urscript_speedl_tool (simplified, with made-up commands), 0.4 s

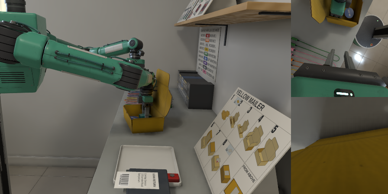R 13 437 1259, 0 100 0, 26 0 -97, 43. L -60 271 1437, -2 96 -27, -96 -9 -25, 30. Base. Camera 457, 1 25 97, 100 -3 0

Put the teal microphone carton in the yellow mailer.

right: speedl(in_tool([0.001, 0.002, -0.027, 0.00, 0.00, 0.00]), a=5)
right: rq_move(121)
left: speedl(in_tool([0.000, 0.000, 0.000, 0.00, 0.00, 0.00]), a=5)
left: rq_move(184)
set_base([0.000, 0.000, 0.000])
